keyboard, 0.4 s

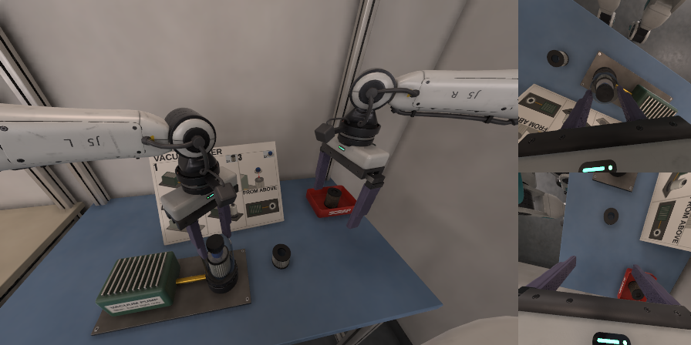R 189 304 321, 0 100 0, -27 0 96, 128. L -101 351 241, 0 100 0, -65 0 -76, 56. Base. Camera 521, 0 56 83, 100 0 0

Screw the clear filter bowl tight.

L> q15 x40
